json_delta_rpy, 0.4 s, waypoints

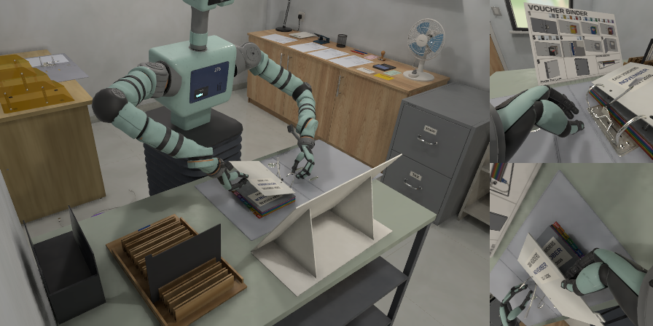R 441 -143 896, 17 97 -16, 0 -16 -99, 0, tips 13 34 104, 16 44 105, 4 43 105. L 490 79 836, -11 -70 -71, -99 16 0, 13, tips 13 -26 105, 18 -52 105, 4 -53 105. Base. Camera 1146 -902 1601, -58 62 -53, 72 70 3

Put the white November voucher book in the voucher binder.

{"right": {"position": {"x": -0.5, "y": -0.4, "z": -7.1}, "thumb": {"thumb_x": 0.4, "thumb_y": 18.0, "thumb_z": -8.0}, "index": {"index_x": 0.4, "index_y": -10.0, "index_z": -4.3}, "middle": {"middle_x": 0.2, "middle_y": -5.1, "middle_z": -2.8}}, "left": {"position": {"x": 0.1, "y": -0.1, "z": -0.2}, "thumb": {"thumb_x": -0.4, "thumb_y": 0.5, "thumb_z": 0.4}, "index": {"index_x": 0.0, "index_y": -0.2, "index_z": 0.1}, "middle": {"middle_x": 0.0, "middle_y": -0.1, "middle_z": 0.3}}}
